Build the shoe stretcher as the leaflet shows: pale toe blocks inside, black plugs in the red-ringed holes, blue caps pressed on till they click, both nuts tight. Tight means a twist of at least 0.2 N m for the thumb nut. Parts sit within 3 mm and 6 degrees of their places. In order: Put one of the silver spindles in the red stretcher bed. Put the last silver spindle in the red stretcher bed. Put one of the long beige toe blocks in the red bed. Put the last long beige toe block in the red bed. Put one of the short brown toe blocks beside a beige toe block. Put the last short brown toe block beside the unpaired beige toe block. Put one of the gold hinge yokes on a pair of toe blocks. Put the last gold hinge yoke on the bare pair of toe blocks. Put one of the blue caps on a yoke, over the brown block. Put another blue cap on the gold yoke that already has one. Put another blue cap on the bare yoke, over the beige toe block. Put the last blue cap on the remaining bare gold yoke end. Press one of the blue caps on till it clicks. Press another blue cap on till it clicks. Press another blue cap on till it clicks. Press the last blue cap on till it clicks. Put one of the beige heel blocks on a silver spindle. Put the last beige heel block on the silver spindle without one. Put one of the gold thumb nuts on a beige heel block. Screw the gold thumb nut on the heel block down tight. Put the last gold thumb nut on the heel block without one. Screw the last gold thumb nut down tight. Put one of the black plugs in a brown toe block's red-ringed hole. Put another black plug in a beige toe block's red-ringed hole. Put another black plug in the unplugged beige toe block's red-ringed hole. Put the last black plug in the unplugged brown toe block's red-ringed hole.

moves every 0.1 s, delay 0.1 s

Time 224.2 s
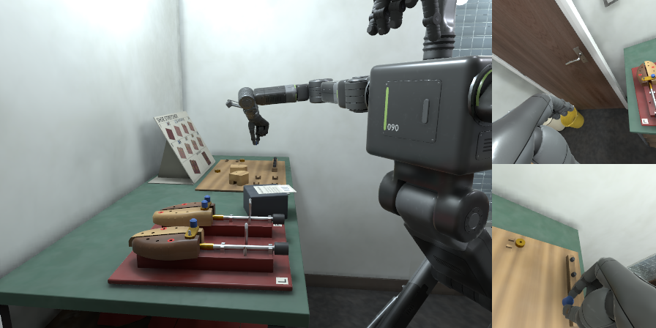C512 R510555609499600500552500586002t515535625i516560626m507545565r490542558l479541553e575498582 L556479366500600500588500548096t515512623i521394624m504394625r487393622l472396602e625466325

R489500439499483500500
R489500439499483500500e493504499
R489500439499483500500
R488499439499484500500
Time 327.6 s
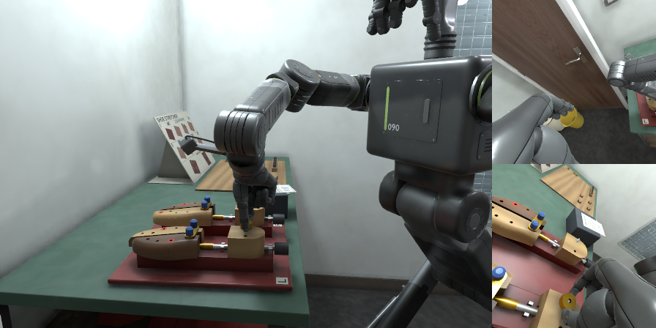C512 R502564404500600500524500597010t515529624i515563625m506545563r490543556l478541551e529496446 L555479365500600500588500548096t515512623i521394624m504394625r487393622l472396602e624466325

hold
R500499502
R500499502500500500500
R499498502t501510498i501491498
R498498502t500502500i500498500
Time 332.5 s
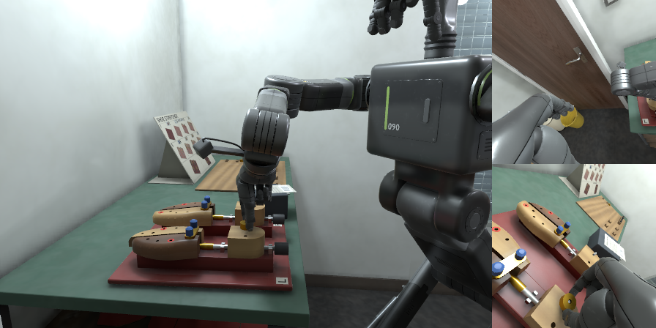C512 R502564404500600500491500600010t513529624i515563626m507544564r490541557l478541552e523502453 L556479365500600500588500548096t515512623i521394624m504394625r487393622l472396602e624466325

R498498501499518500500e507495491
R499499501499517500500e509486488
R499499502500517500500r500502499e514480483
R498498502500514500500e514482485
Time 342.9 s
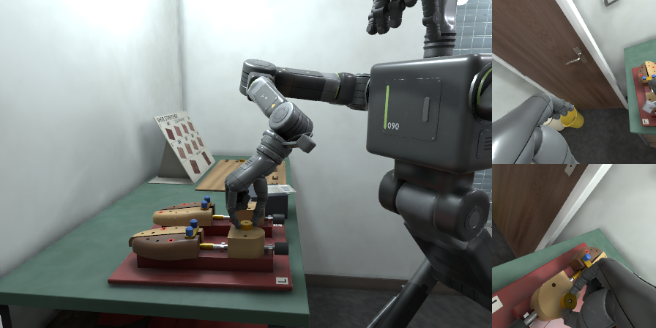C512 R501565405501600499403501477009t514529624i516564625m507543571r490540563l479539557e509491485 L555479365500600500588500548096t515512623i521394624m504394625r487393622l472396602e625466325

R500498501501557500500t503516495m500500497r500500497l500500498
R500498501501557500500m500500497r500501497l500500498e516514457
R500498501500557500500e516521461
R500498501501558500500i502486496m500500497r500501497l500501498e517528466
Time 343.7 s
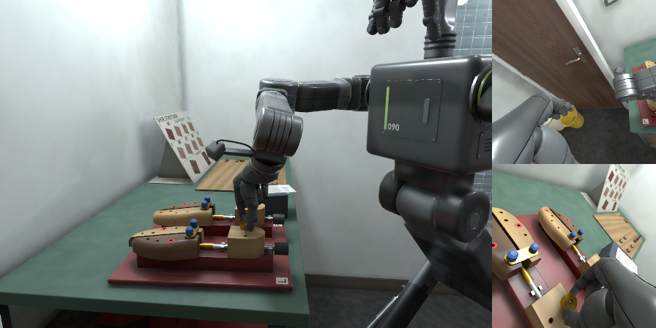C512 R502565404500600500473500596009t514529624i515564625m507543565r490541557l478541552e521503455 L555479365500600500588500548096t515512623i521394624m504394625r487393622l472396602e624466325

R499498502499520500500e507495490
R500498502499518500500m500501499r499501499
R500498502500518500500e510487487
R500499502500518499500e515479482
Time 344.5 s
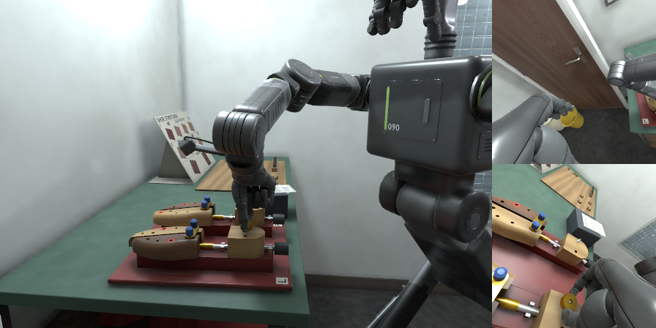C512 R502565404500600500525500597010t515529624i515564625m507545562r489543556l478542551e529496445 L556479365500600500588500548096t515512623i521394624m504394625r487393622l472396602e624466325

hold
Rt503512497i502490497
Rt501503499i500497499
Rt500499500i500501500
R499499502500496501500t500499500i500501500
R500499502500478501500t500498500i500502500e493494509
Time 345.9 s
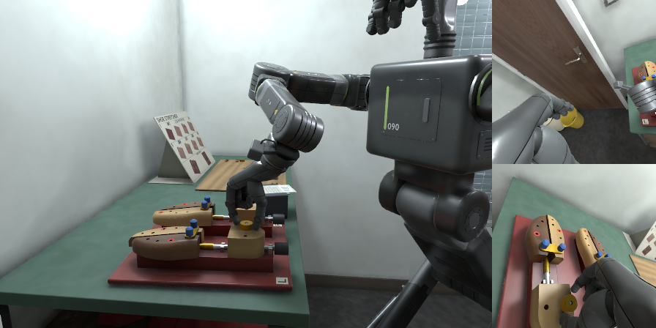C512 R501565404500600499414501551021t515522624i515572625m506543571r490541563l478540556e515494467 L555479365500600500588500548096t515512623i521394624m504394625r487393622l472396602e624466325

R501499502500442500500r500500502e487488547
R500499502500441500500l501500502
R501499502499441500500e492494549
R500499501499443500500
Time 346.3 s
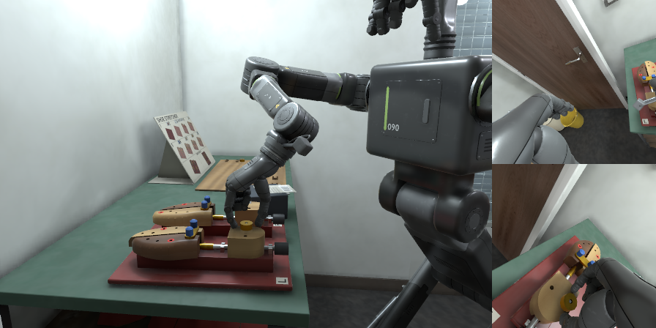C512 R501565404500600500404500474021t515522624i515572625m507543574r490540566l478540558e510489484 L555479365500600500588500548096t515512623i521394624m504394625r487393622l472396602e624466325

R500499501499446500500e498494536
R499499501499463500500
hold
hold
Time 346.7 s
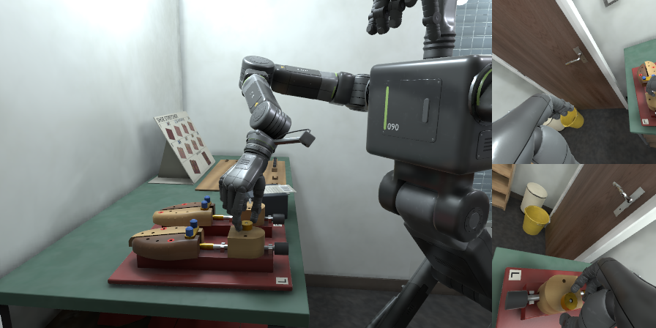C512 R501564404500600500443500418021t515522624i515572625m507543574r490540566l479540559e508487498 L555479365500600500588500548096t515512623i521394624m504394625r487393622l472396602e625466325

hold
R500499501499500500500
hold
hold
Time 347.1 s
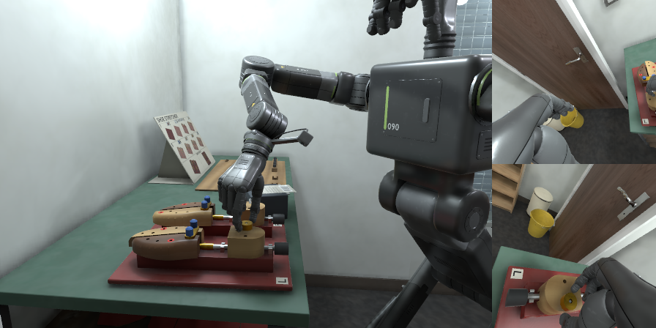C512 R501564404500600499445499417021t515522624i515572625m507543574r490540566l479540559e508487499 L555479365500600500588500548096t515512623i521394624m504394625r487393622l472396602e625466325

R501499501500502500500t500504500i500495500
R501499501501504500500
R501499501500505500500t500504500i500495500
R501499501500505500500t500504500i500495500
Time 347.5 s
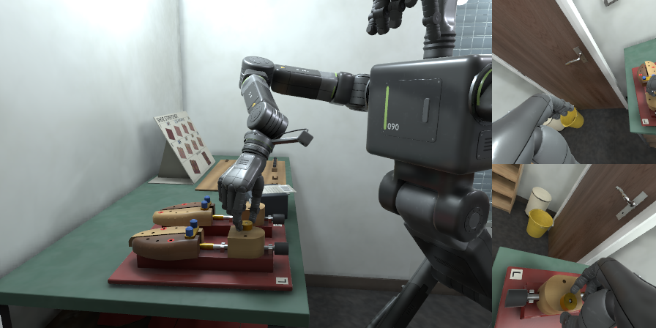C512 R501564404500600499443499418016t515524624i515568625m507543574r490540566l479540559e508488499 L555479365500600500588500548096t515512623i521394624m504394625r487393622l472396602e625466325

R501499502500505500500i500495500
R501499501500509500500t500503500i500499500
R501499501500525500500t500504500
R501500501500543499500t500501500i500496499e502503469
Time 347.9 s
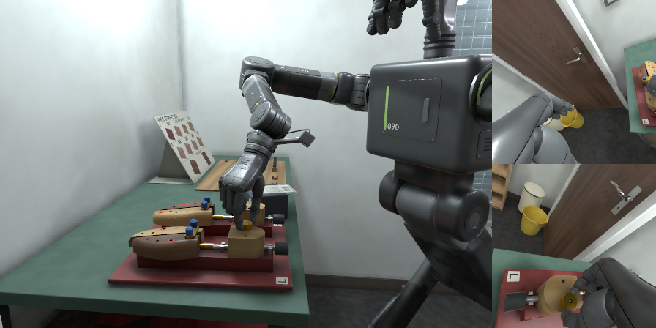C512 R501564404500600499437499423012t515528624i515566626m507543574r490540566l479540559e508488498 L555479365500600500588500548096t515512623i521394624m504394625r487393622l472396602e625466325

R500499501500554500500t501505499i501490498m500500499r500500499l500500499
R500499501501556500500t502511497i502483496m500500497r500500497l500500497e507503454
R501499501501557500500t503516495i503482494
R501499501501557500500t503517495m500500497r500500497e512510453
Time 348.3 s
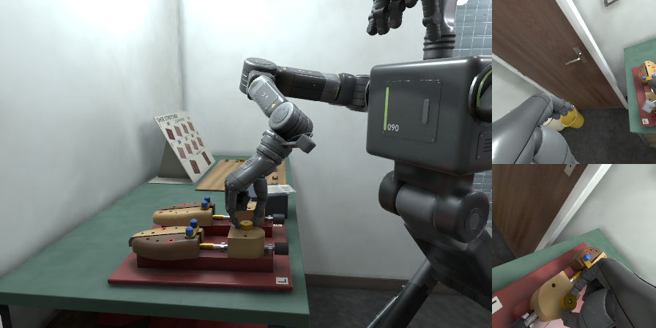C512 R501565405501600499403501477010t514528624i515563626m507543573r490540565l479540558e510490485 L555479365500600500588500548096t515512623i521394624m504394625r487393622l472396602e624466325

R501499501500558500500t503518495m500500497r500500497l501501498
R501498500501558500500i502484495m500500497l501501498e516515457
R501498500501557500500t504518495m500500497r500500497l501501498e516523462
R501498500501557500500m500500497r500501497l500500498
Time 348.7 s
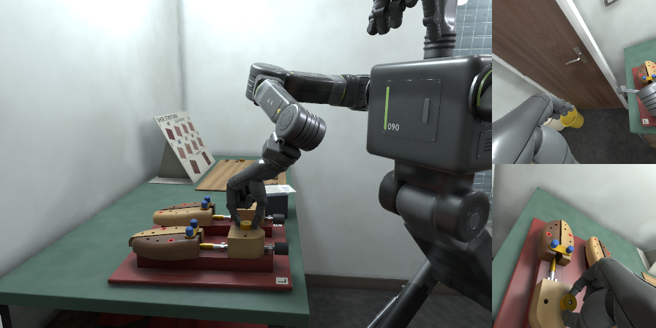C512 R501565405501600499414501551010t513528624i516562625m507543569r490540561l479540555e514495468 L556479365500600500588500548096t515512623i521394624m504394625r487393622l472396602e624466325

R500499501500557500500
R500499501500554500500m500500497r500501497l500500498e518511471
R500498501500542500500e515501477
R500498501500529500500e511497484
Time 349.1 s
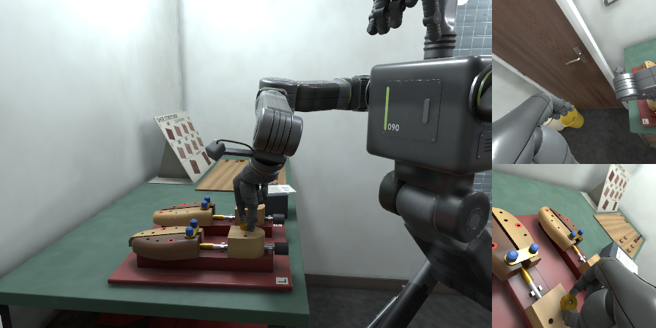C512 R501565405500600499473501596010t513528624i515563626m507543566r490541558l478541553e521503455 L556479365500600500588500548096t515512623i521394624m504394625r487393622l472396602e624466325

R499498501500520500500t506518495m500501498r500501499l500501499e509497489
R499498501499518500500e507497490
R500499501500517500500e510490488
R500499502500517500500e513480484
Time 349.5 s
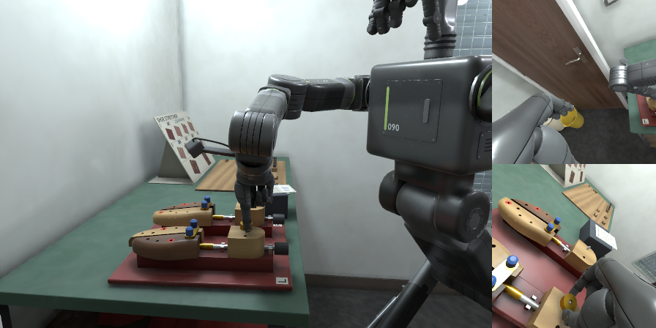C512 R502565404500600500506500600010t514529624i515563626m507544563r490542557l478541552e525502450 L556479365500600500588500548096t515512623i521394624m504394625r487393622l472396602e624466325

R499498502500514500500e514480485
R498498501499509500500
hold
hold
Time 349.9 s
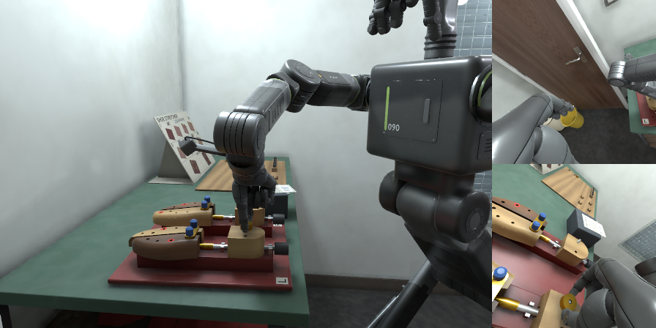C512 R502565404500600500524500597010t515529624i515563626m507544563r490542556l478542551e529496445 L556479365500600500588500548096t515512623i521394624m504394625r487393622l472396602e624466325

hold
R499498502t503513496i502487496r500501499
Rt501504499i501496499r500501500
Rt500499500i500501500r500499500
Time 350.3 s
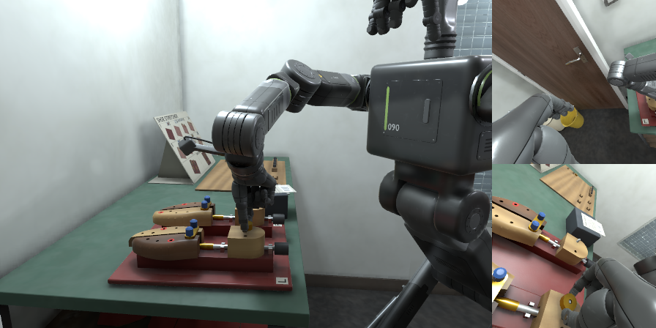C512 R502565404501600500525500597010t515528624i515563626m507544563r490543556l478542551e529496445 L555479365500600500588500548096t515512623i521394624m504394625r487393622l472396602e624466325

R499499502499496500500t500499500i500501500r500499500
R499500502500478500500t501499500i500502500e495493508
R500500502500457500500t501498500i500502500e487489518
R501499501500443500500t501495500i500506500m500500502r500500502l500499501e479495528
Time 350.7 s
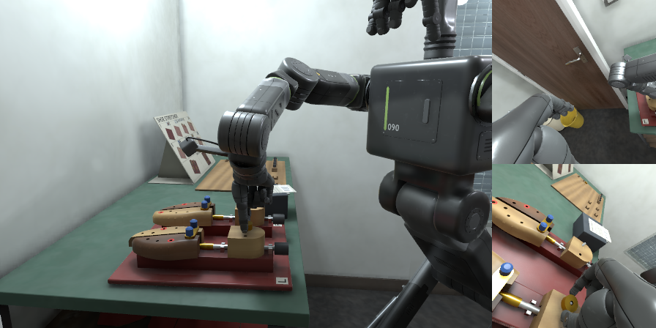C512 R501565405501600500507500600014t516526625i515565626m507544563r490542556l478542551e528495447 L555479365500600500588500548096t515512623i521394624m504394625r487393622l472396602e624466325

R502499501499440500500t499494500i500506500m500499506r500499504l500500503e475502535
R501499501499440500500m499498507l500499504e474511540
R500499501499441501500t499497500m499499507r500499506l501497504
R500499500499441501500t499501500m499500506l501498504e481496540
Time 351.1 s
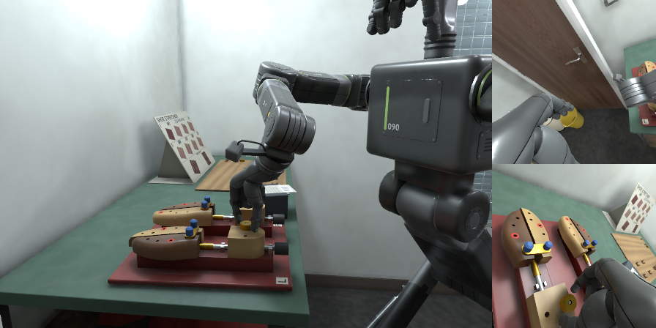C512 R501565405501600500432501573022t515520625i515572626m506543569r490541560l478541555e519495460 L555479365500600500588500548096t515512623i521394624m504394625r487393622l472396602e624466325

R500498500499441501500t499502500m500501504r500500504l501499504
R501499501500441500500
R501499500499440500500i501497499m500501501r500500502e487490548
R500499495498440500500i502495499
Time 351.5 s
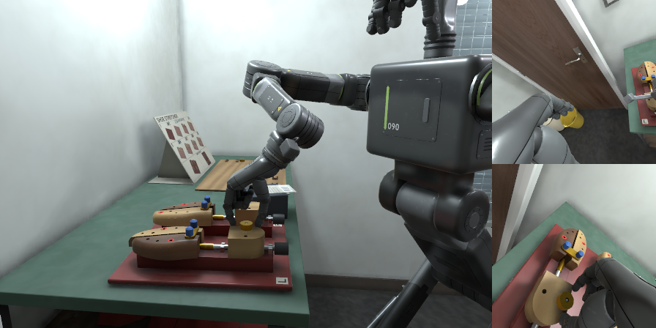C512 R501565407501600501400500503022t515522624i513575626m506543573r490540565l479539559e511492477 L556479366500600500588500548096t515512623i521394624m504394625r487393622l472396602e624466325

R501498490498442500500e494492543
R504498485498460500500i502496500m500500501
R508498482497479499500i502499500
Ri500501500
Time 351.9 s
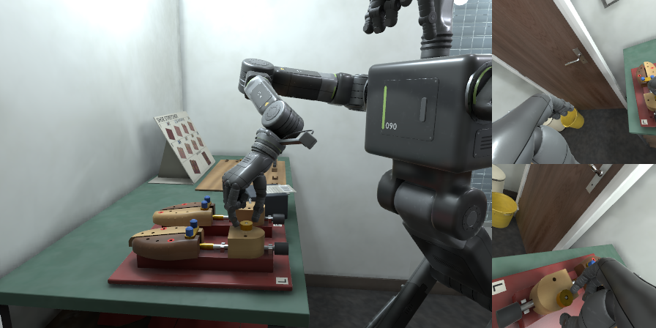C512 R501564405499600500418499443019t515522624i516570625m506543574r490540566l479539559e508489493 L555478366500600500588500548096t515512623i521394624m504394625r487393622l472396602e625466325

hold
hold
hold
R499499502
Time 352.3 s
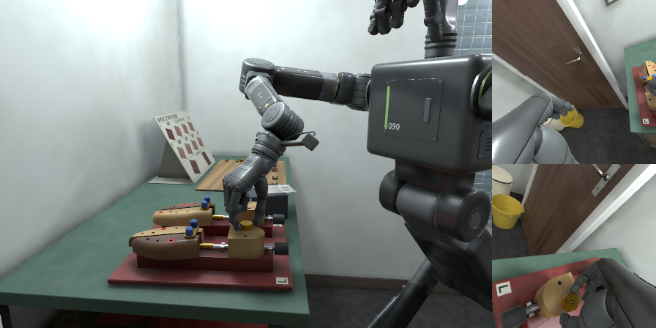C512 R501565404500600499419500441020t515522625i516571625m506543574r490540566l479539559e508490493 L556479365500600500588500548096t515512623i521394624m504394625r487393622l472396602e625466324

R500499501
R500499502
hold
hold
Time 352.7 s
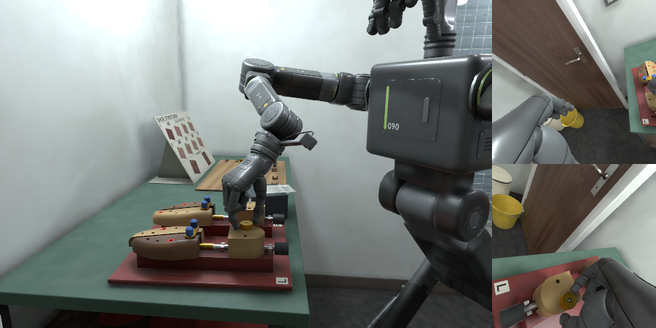C512 R501565405500600499419500442020t515522625i516571625m506543574r490540566l479539559e508490494 L555479365500600500588500548096t515512623i521394624m504394625r487393622l472396602e625466325

R500498502
hold
hold
R501499500
R502499499501500500500
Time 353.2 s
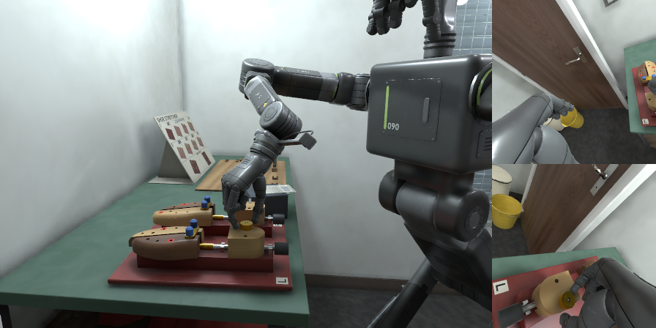C512 R501564405500600499419500442020t515522625i516571625m506543574r490540566l479539559e508489494 L555479365500600500588500548096t515512623i521394624m504394625r487393622l472396602e625466325

hold
hold
hold
hold
hold
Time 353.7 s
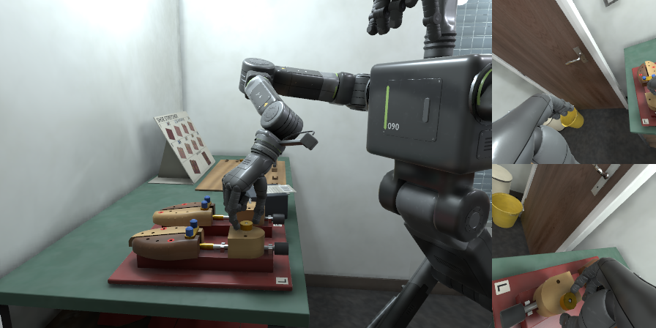C512 R501564405500600500419500442020t515522625i516571625m506543574r490540566l479539559e508489493 L555479365500600500588500548096t515512623i521394624m504394625r487393622l472396602e625466325

R500499500
R501498498
hold
hold
hold
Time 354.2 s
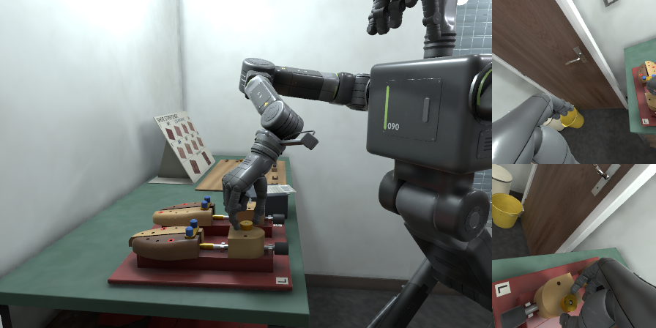C512 R501564404500600500419500442020t515522625i516571625m506543574r490540566l479539559e508489493 L555479365500600500588500548096t515512623i521394624m504394625r487393622l472396602e625466325

Rt500503500i499499500
R501500501t500506500i499497500
hold
Rt500505500i500496500
Rt501500500i500496500
Ri500496500
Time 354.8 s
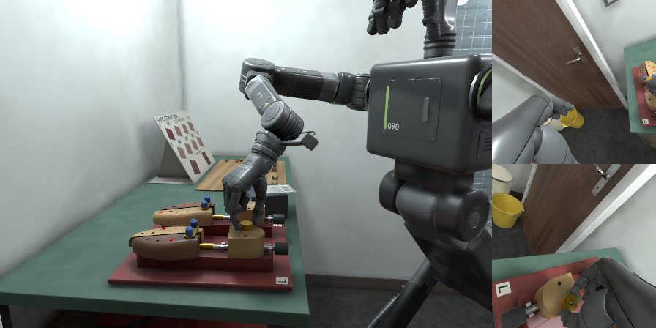C512 R502564404500600500419500442013t515527625i515567625m506543574r490540566l479539559e508489492 L555479365500600500588500548096t515512623i521394624m504394625r487393622l472396602e625466325

Ri500496500
Ri501495500
Rt501513497i502489497m500500499r500500499
Rt502527491i504477491m500500497r500500497l500500498
R501499502500501500500t504538483i506467483
R501499502500508500500m500500497r500500497l501500497
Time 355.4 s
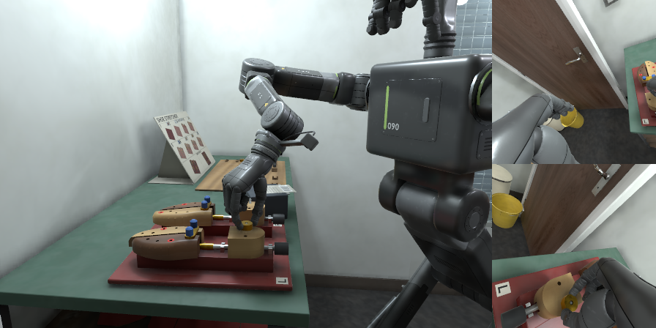C512 R501565404500600500419500442010t515528624i516563625m506543572r490540564l479539558e508489492 L555479365500600500588500548096t515512623i521394624m504394625r487393622l472396602e625466325

R501499501500516501500t504537484i506466483m500500497r500500497
R501499501500521501500m500500497l501501497
R501499501500523500500t505536484m500500497r500500497e503500480
R501499502500523500500
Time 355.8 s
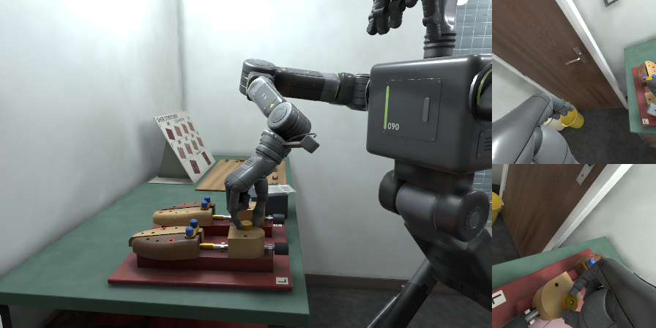C512 R501565404500600500408500460009t513529624i516563625m506544569r491540561l479540555e509490489 L555479365500600500588500548096t515512623i521394624m504394625r487393622l472396602e625466325

R501499502500522500500t507536484m500500497r499500497l500500498
R501499502500522500500
R501499502500522500500m500500497r500501498l500500498
R501499501500522500500e505501481
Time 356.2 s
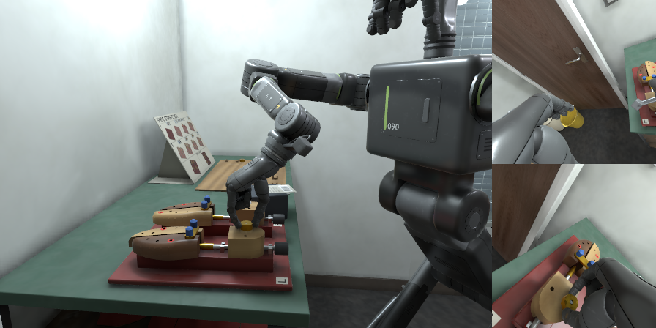C512 R501565404500600500400500490009t514530624i516563625m507544566r490540558l479540553e510491481 L555479365500600500588500548096t515512623i521394624m504394625r487393622l472396602e625466325

R501499501500523500500
R501499501500523500500m500501498r499501499l500501499
R502499501500523500500
R502499501500522500500
